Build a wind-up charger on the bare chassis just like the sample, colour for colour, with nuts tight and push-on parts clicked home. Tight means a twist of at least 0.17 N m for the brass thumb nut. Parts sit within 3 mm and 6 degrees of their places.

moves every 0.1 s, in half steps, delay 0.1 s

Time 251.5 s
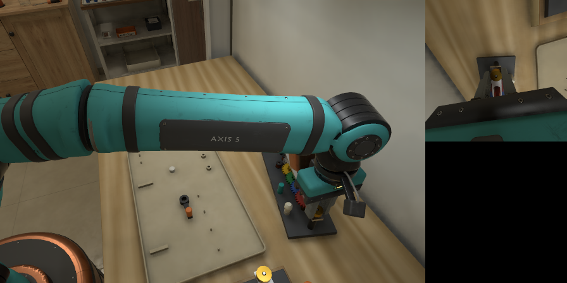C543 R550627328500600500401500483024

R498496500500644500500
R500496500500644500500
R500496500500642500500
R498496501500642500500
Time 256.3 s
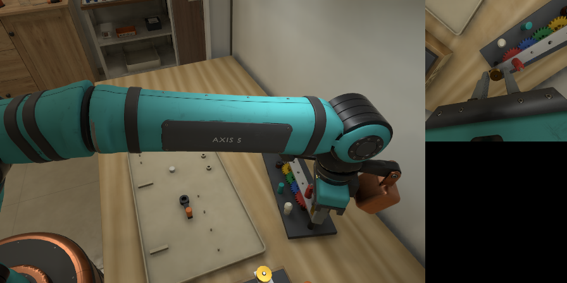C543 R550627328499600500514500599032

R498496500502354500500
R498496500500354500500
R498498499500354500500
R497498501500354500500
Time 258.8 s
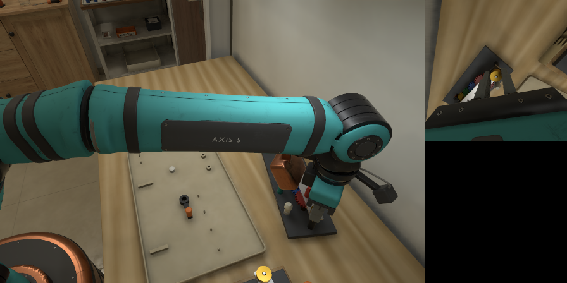C543 R550627328500600500445500416024

R498496501500634500500
R499496501500640500500
R499496502500642500500
R499496502500642500500
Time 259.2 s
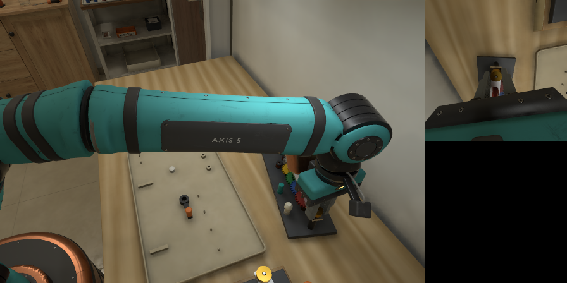C543 R550627328500600500404500474024

R500496502500642500500
R500496502500642500500
R498496500500642500500
R498496501499642498500
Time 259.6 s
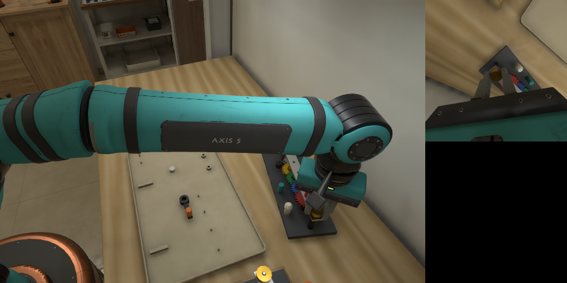C543 R550627328499600500413499549024

R500496500499644498500
R500496500499644499500
R502496501498644499500
R502496501498642499500
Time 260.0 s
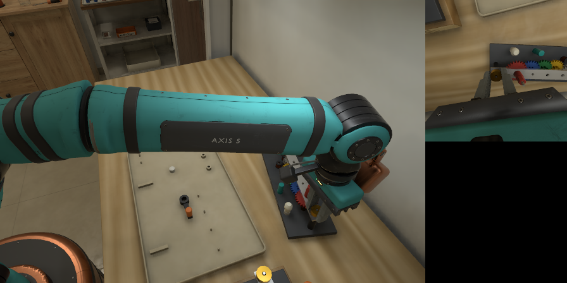C543 R550627328499600500483499599024

R502496500498642500500
R502496500500642498500
R500496500500642498500
R498498501499642498500
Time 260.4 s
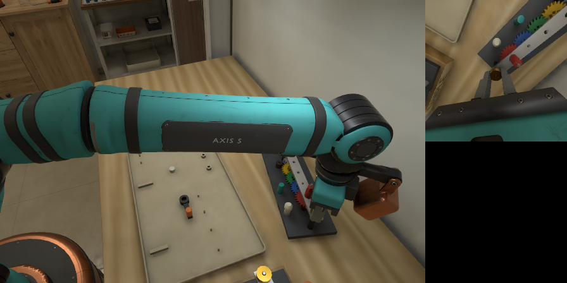C543 R550627328500600501550500587023

R498498501500642500500
R499496501500642500500
R499496502500642500500
R499496502500644500500
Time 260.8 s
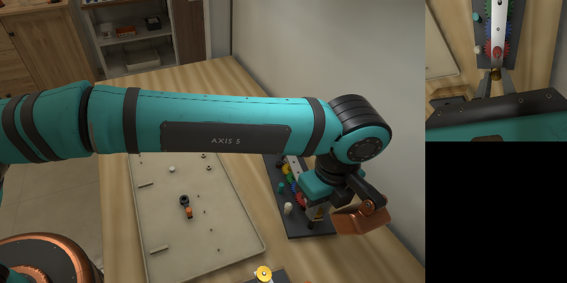C543 R550627328500600501596500527022

R500496502500644500500
R498496502500644500500
R499496502500642500500
R499496503500642500500
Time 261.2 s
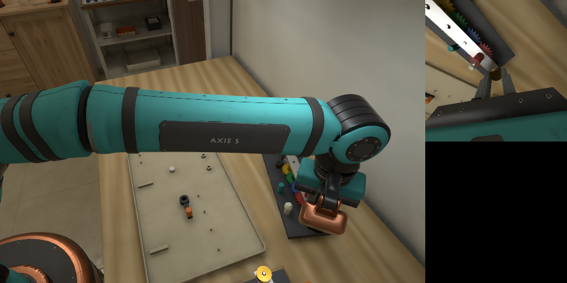C543 R550627328501600500587500450022

R498496501500634500500
R499496501500598500500
R500496500500556500500
R500496500500524500500
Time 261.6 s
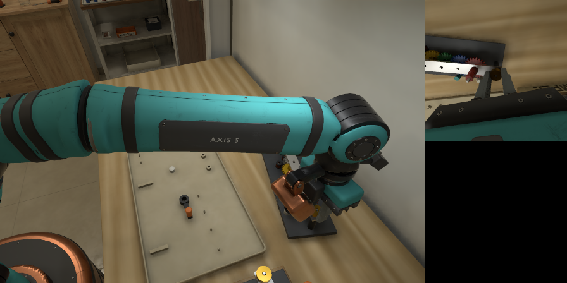C543 R550628328500600500535500406022

hold
hold
hold
R500496500500500500514
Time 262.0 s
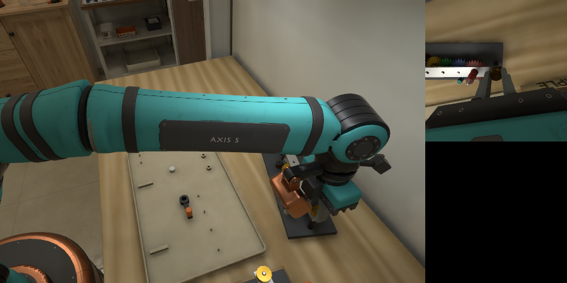C543 R550628328500600500531500405022

R500496500500498500509
hold
hold
R497496501500492500500
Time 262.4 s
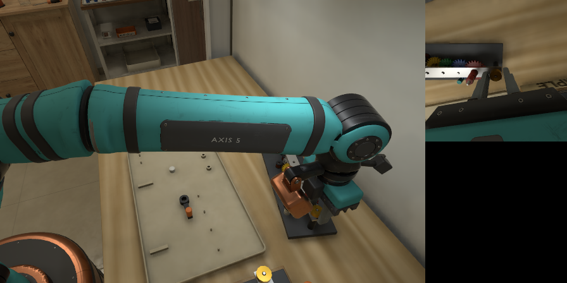C543 R550627328500600500531500405031

R497498501500456500500
R499498502500412500500
R499498502500378500500
R499498502500362500500
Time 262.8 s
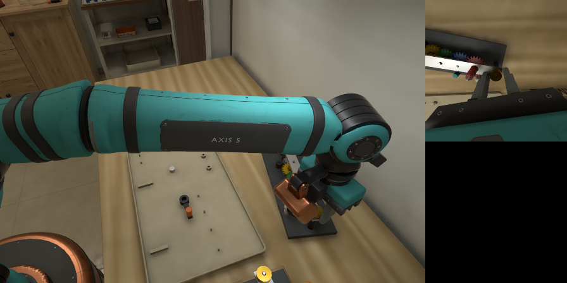C543 R550627328500600500556500417031

R497498500500356500500
R497498500500354500500
R497496499500352500500
R498496501500352500500
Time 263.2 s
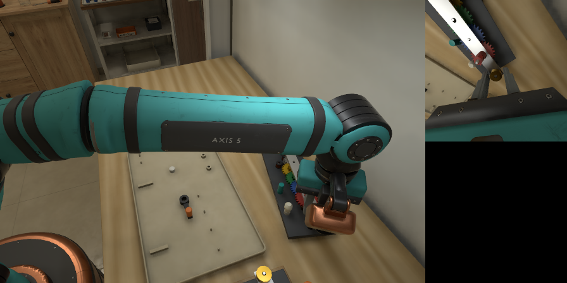C543 R550628328500600500598500481031

R498496500500352500500
R498496502500354498500
R497496501501354498500
R497496501501354498500
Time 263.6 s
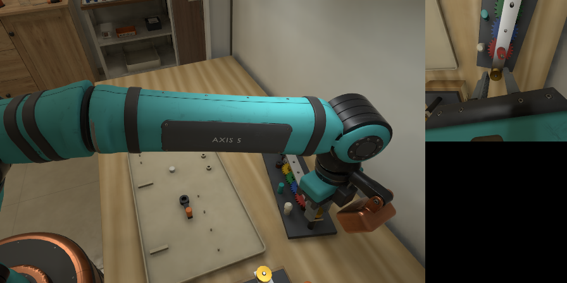C543 R550627328500600500575500566031

R497498500500354500500
R498498501500354500500
R498498501500354500500
R498496500500352500500
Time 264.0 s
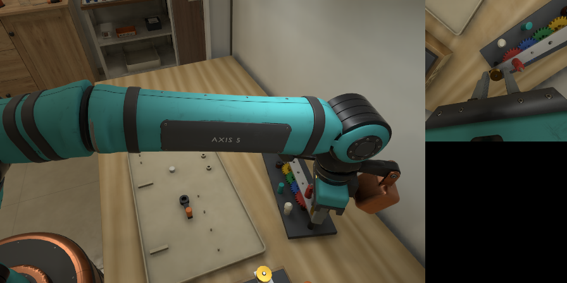C543 R550627328500600500514500599031

R498496500500352500500
R498498500500352500500
R498498499500354500500
R498498499500354500500
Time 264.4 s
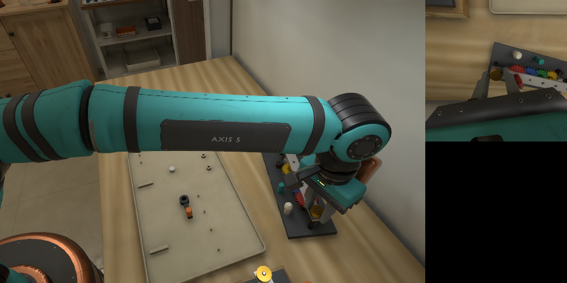C543 R550627328500600500438500578031

R497498500501354501500
R498496501501354502500
R498496501500354500500
R498496500500354500500
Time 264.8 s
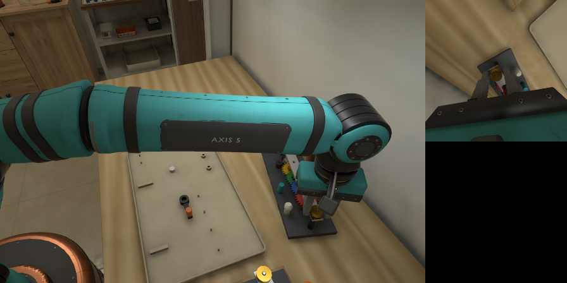C543 R550627328500600500400500509031

R498496500500352500500
R498498500500356500500
R500498500500374500500
R500498500500398500500
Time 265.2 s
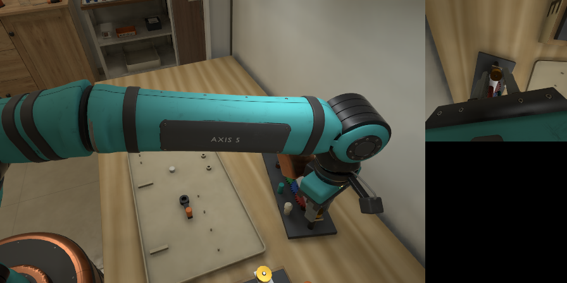C543 R550627328500600500424500435031

R499498501500432500500
R498498501500460500500
hold
hold
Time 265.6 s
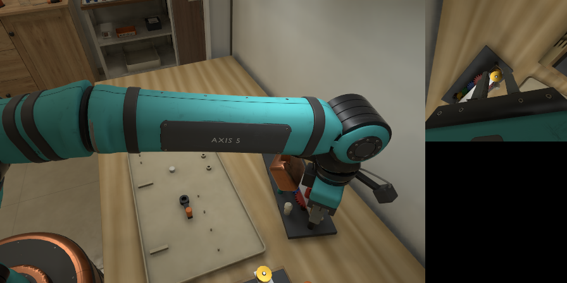C543 R550627328500600500454500411031

hold
R497498499500500500469
hold
hold
